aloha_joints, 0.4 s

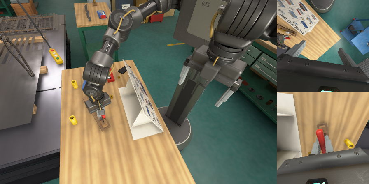R joints 82 7 -118 40 -64 17 -130, 660 -214 999, 0 0 -100, 98 -20 0, 15. L joints 122 17 -103 97 -83 30 168, 511 133 1342, 0 0 -100, 0 100 0, 110. Torso joints 947. Base. Camera 845 163 1635, -52 -40 -76, -67 74 6
[2.135, 0.298, -1.797, 1.697, -1.455, 0.530, 2.939, 1.00, 1.439, 0.127, -2.067, 0.695, -1.121, 0.295, -2.271, 0.14, 0.947, 0.000, 0.000, 0.000]

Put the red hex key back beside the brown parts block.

[2.135, 0.298, -1.797, 1.696, -1.455, 0.530, 2.939, 1.00, 1.441, 0.126, -2.066, 0.701, -1.122, 0.285, -2.265, 0.38, 0.948, 0.000, 0.000, 0.000]
